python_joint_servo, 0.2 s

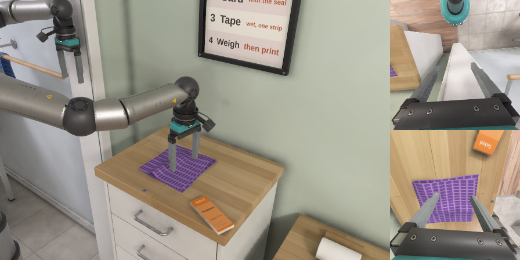R joints 49 64 -31 54 66 -96 -101, 391 -542 1075, 2 3 -100, -99 15 -1, 80. L joints 101 12 -86 87 100 -96 76, 399 -39 1220, 0 0 -100, 0 100 0, 80. Torso joints 416. Camera -252 -1021 1617, 72 50 -48, 58 -82 3
right.servo_j([0.859, 1.112, -0.535, 0.950, 1.145, -1.683, -1.763])
right.gripper.move(0.080)
left.servo_j([1.756, 0.209, -1.506, 1.511, 1.747, -1.684, 1.320])
left.gripper.move(0.080)
torso.move(0.416)

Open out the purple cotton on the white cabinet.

right.servo_j([0.930, 1.058, -0.575, 0.925, 1.094, -1.700, -1.860])
left.servo_j([1.756, 0.209, -1.506, 1.510, 1.747, -1.684, 1.320])
